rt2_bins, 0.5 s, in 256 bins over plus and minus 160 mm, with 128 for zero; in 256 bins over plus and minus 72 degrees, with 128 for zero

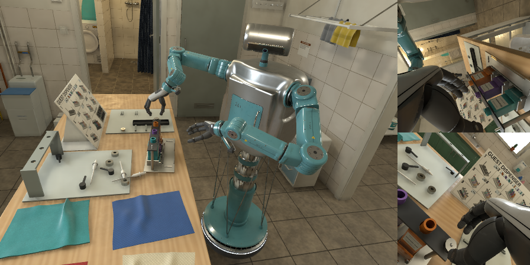R 445 -324 172, 1 0 -100, 85 -52 0, 40, tips 15 20 124, 24 74 125, 6 74 125. L 465 -4 200, 70 -54 -47, 60 80 -2, 59, tips 15 -10 125, 24 -84 126, 7 -84 126. Base. Camera 1053 694 740, -58 -64 -49, -77 63 8

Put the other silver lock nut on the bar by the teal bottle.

0 160 68 129 128 129 155 150 128 128 128 128 128 128 128 128 128 128 128 128 128 128 128 97 128 128 128 128 128 128 128 128 128 128 128 128
